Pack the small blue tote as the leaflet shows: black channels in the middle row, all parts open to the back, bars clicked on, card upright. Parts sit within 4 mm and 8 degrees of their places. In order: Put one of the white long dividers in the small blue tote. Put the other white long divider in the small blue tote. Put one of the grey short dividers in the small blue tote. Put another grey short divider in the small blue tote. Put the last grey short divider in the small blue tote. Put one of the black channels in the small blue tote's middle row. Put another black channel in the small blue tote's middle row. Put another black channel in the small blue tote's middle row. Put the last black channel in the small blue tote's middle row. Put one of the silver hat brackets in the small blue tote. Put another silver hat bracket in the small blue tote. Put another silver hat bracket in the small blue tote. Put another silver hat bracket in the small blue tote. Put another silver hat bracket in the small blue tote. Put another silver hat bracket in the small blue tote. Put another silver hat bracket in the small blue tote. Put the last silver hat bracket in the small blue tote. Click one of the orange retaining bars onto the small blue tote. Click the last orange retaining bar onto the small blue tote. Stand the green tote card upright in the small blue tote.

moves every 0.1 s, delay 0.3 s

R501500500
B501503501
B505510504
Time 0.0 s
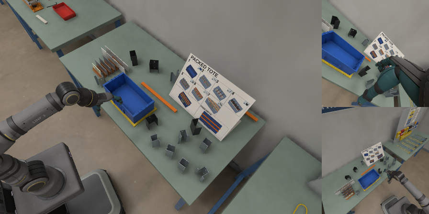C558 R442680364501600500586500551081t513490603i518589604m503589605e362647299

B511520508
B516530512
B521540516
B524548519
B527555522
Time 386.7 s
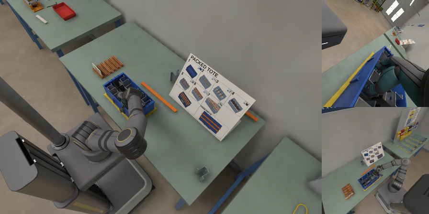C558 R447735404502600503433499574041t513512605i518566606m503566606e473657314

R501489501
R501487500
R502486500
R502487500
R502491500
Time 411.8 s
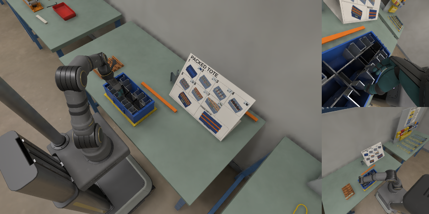C558 R437726418488599511566516427040t513513605i518566605m503566605e421633364

R512490505499494500500
R518493511498490499500t500499500
R525497516498486499500
R529499519497483498500
R531500520497482498500
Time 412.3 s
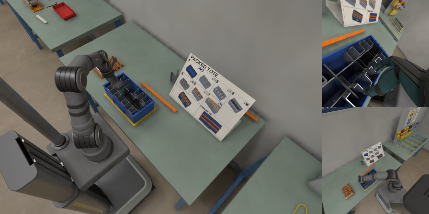C558 R440722418487599509569516430051t512508605i518571605m503571605e421632362

R531500521497482498500
R531499521498482498500
R532499521498482498500
R532498519498482498500
R531498518498481498500
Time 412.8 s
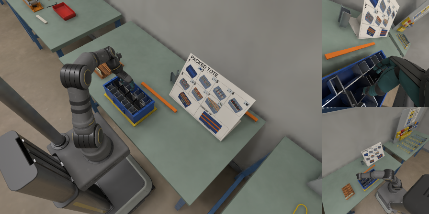C558 R452722427488599501585511449052t512507605i518571605m503572605e423635368

R531498519498481498500
R532499520498481497500
R533499521498482497500
R533500520498482498500
R533499520498482498500
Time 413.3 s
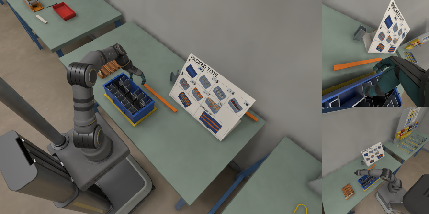C558 R466721435491599494596507475052t512507605i518571605m503572605e426638372

R532499520498481498500
R532498520498481498500
R532498519498482498500
R532497519498482498500
R530498519498482498500
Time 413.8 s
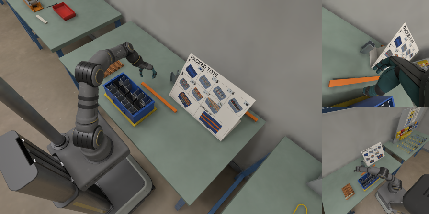C558 R479721443497599489600503499052t512507605i518571605m503572605e431642377

R530498519498482498500
R531499519498482498500
R535500517498485498500
R537502514499488498500
R540502511500493499500
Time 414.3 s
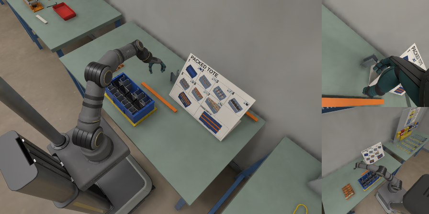C558 R494720453503599484596501530052t512507605i518571605m503572605e438647381

R542502508500496499500
R543503506
R542504504
R534508502
R525512501501500500500
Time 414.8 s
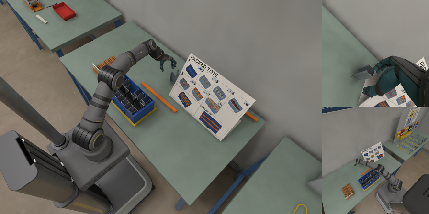C558 R509721458507598483590501543052t512507605i518571605m503572605e447656385

R514515500
R506515500
R502512499
R501509499
hold
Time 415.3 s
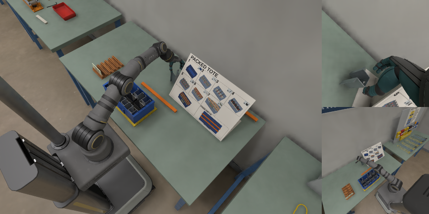C558 R523725459507598483590501543052t512507605i518571605m503572605e455669387

R500502500
hold
hold
hold
hold
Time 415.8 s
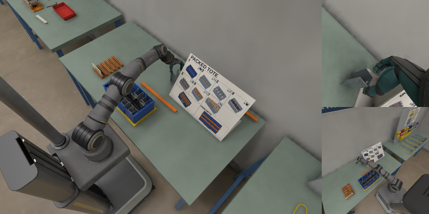C558 R523729459508598484590500543052t512507605i518571605m503572605e455670388

hold
R500499499
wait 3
R500501499
R500503500
R500505500
R500507500
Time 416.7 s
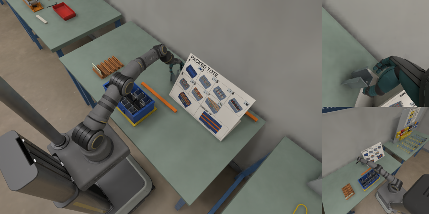C558 R523729459508598484590500543052t512507605i518571605m503572605e455670388

R500510500
R501512500
R501511501
R501509501501500499500
R500506501
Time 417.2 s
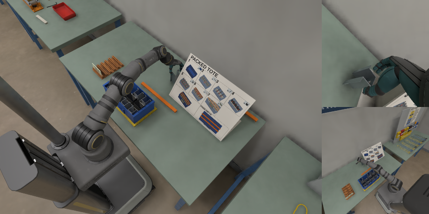C558 R523732459508598484590500543052t512507605i518571605m503572605e455671388

R500505500
hold
hold
hold
Rt500502500i500497500m500497500
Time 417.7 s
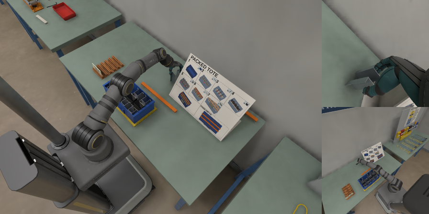C558 R523736460509598484590499543052t512507605i518571605m503572605e455673389

Rt500504500i500495500m500495500
Rt500504500
Rt500504500i500495500m500495500
Rt500504500i500495500m500495500
Rt500504500i500495500m500495500
Rt500504500i500495500m500495500
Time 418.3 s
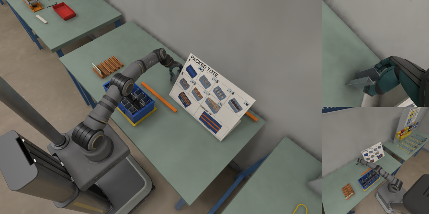C558 R523736460509598484590499543044t513510605i518567605m503567605e455673389

Rt500504500i500495500m500495500
Rt500505500i500495500m500495500
Rt500505500i500495500m500495500
Rt500507499i500496499m500499499
Rt501514497i499492498m500497499
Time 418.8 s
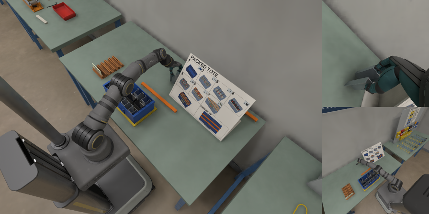C558 R523736460509598484590499543032t513515605i518560605m504560605e455673389

Rt502520495i499488497m500495498
Ri499488497m500494498
Rt502520495i500486496m500492498
hold
hold
R500496499
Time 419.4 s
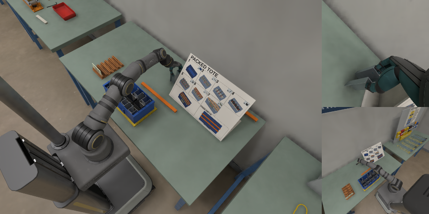C558 R523736460509598484590499543029t513518605i518559606m503559605e455673389

R500493499
R500487499
R500483499
R496478499
R490474499
R479474497
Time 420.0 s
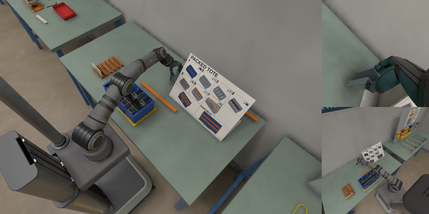C558 R523734460509598484590499543029t513517605i518558605m503559605e455672389

R470474494
R465475492
R465474493
R465475493
R466476494499501501500
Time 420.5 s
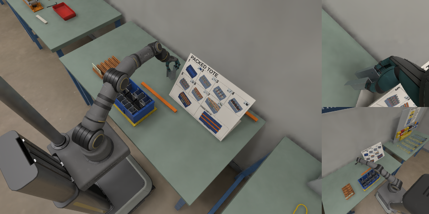C558 R515723459509598485590499543029t513517605i518558605m503559605e451662386

R468479493499505501500
R472483492500509501500
R476487491500513500500
R479490491500516500500
R481492491499519500500
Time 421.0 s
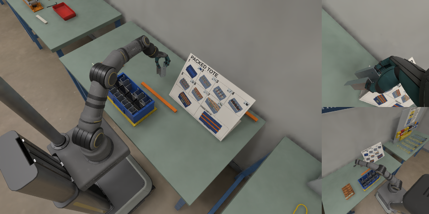C558 R500713456508598484591499540029t513517605i518558605m503559605e442650382

R482493491500520500500
R483494490500521500500
R483494489500520500500
R482494490499520500500
R482494490499520501500
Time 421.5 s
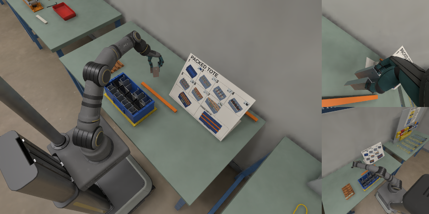C558 R491710453504598483599499515029t513517605i518558605m503559605e436648382

R481495490499521501500
R482494489500521500500
R481495489500520500500
R482495489500520500500
R482495490499520501500
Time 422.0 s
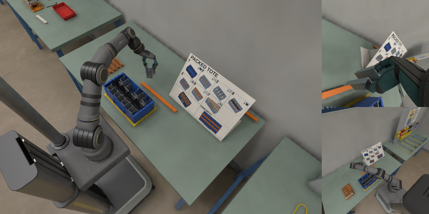C558 R483708449498598482599499487029t513517605i518558605m503559605e432649384

R482495491499520500500
R482494491500520500500
R481495490500520500500
R481494490500520501500
R481494490499520501500
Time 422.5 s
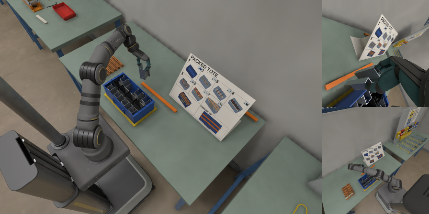C558 R474705445493598484589499454029t513517605i518558605m503559605e430651386

R481496489500518500500
R480499486500515500500
R478502484500509500500
R478504483500505501500e495484487
R481505485
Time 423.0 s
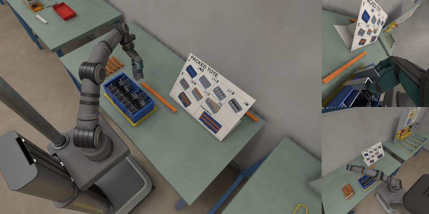C558 R465704441488598487572499430029t513517605i518558605m503559605e429652387

R484505488
R488504492
R492503495t500520494m501492497
hold
hold
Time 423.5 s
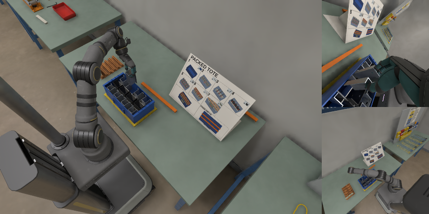C558 R456706435487598488567500426029t513517605i518558605m503559605e426646382

hold
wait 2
R502499499t502520495
hold
hold
R502501499
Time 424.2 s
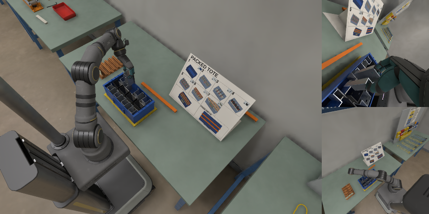C558 R454707434487598488567500426029t512517604i519558605m504559605e425645381

R502502499499501500500
R502505499499502499500
R502507499499502499500
R502510499t503521495i498487497
R502511499500501500500
R502512499
R502513500
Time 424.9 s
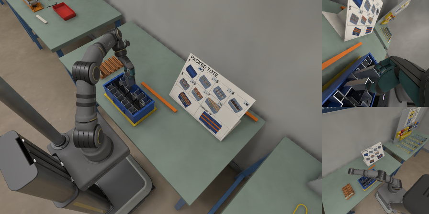C558 R455709434487598487566498425029t512517604i519558605m504559605e426646382

R502513500
R501512500
R500510500
R500509499
R500506499
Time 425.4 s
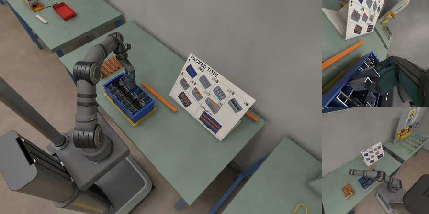C558 R455714434487598487565498424028t513517605i517558606m504558605e426648384

R501504498
hold
hold
hold
hold
